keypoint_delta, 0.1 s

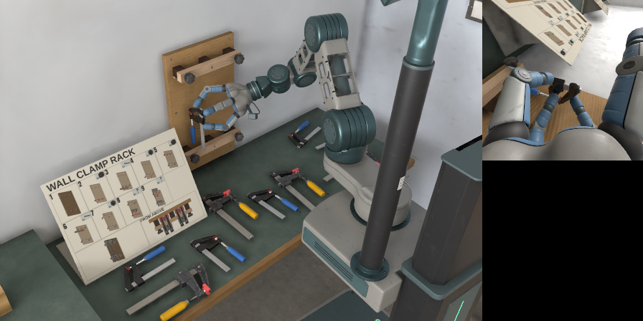R -115 841 1321, -91 33 -27, -42 -78 46, 50, tips 0 -35 157, 125 0 137, 0 34 157, -24 0 158. Base. Camera 1119, 0 61 79, 100 0 0

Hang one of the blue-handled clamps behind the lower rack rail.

R498500500494493511506516498t500520493i501500500m500468484r500500500 B500500500
